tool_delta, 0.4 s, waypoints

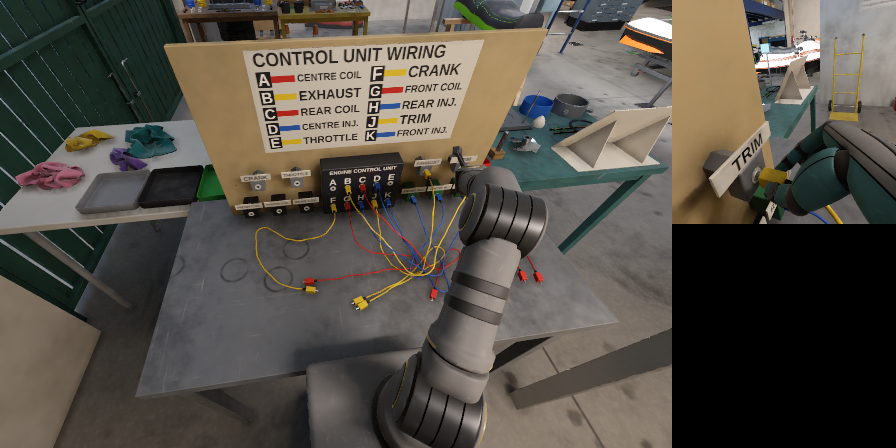R 396 532 675, -14 63 77, 98 0 18, 3, tips 12 30 103, 13 52 105, 6 38 53. Base. Head -8 49. Camera 707, 0 75 66, 100 0 0

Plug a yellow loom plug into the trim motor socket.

R503498505500500500497t504519492i503480492m500500500 B500500500
